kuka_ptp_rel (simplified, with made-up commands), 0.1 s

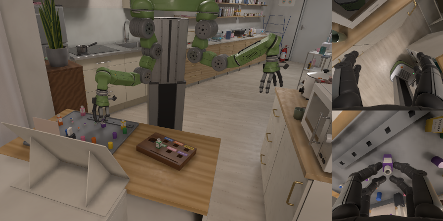R joints 48 -33 53 88 136 122 57, 306 -457 57, 9 -14 -98, 85 53 0, 21, tips 18 -18 147, 18 19 147, -18 12 147, -18 -11 147. L joints 45 -17 86 58 66 -154 137, 391 509 254, 15 15 -98, 46 -89 -6, 126, tips 18 74 147, 18 -74 147, -18 -74 147, -18 74 147. Torso joints 804. Base. Camera 1476 -318 672, -88 18 -43, 18 98 4

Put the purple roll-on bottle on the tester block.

R: PTP_REL {A1 0.02, A2 -0.11, A3 0.22, A4 0.08, A5 -0.17, A6 0.29, A7 -0.19}
R: GRIP(2.0)
R: SET_thumb({thumb_x 0.0, thumb_y 6.0, thumb_z -2.6})
R: SET_index({index_x 0.0, index_y -8.6, index_z -3.8})
R: SET_middle({middle_x 0.0, middle_y -8.2, middle_z -3.7})
R: SET_ring({ring_x 0.0, ring_y 8.3, ring_z -4.2})
